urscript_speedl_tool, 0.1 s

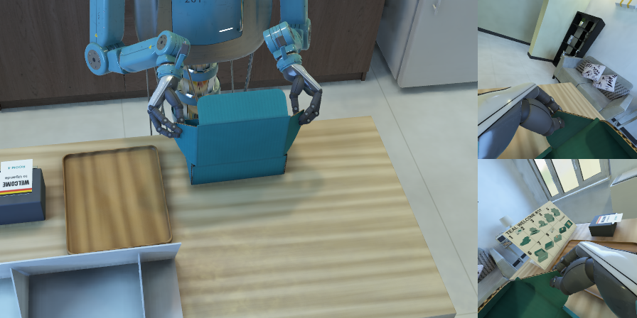R -84 1234 1248, 57 42 -71, -82 22 -54, 0, tips 12 41 123, 21 50 125, 0 57 126. L 210 1235 1306, -27 42 -87, -96 -22 19, 0, tips 11 -42 123, 20 -51 124, 0 -57 126. Base. Camera 2222, 4 73 68, 100 -5 0

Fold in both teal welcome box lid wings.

speedl(in_tool([-0.014, -0.041, -0.010, 0.00, 0.00, 0.00]), a=5) # right
rq_move(255) # right
set_thumb([-0.010, -0.051, 0.050]) # right
set_index([0.000, 0.036, 0.034]) # right
set_middle([0.002, 0.023, 0.019]) # right
speedl(in_tool([-0.010, 0.036, -0.024, 0.00, 0.00, 0.00]), a=5) # left
rq_move(255) # left
set_thumb([0.000, 0.050, 0.050]) # left
set_index([0.000, -0.050, 0.030]) # left
set_middle([-0.010, -0.040, 0.020]) # left
set_base([0.000, 0.000, 0.00])
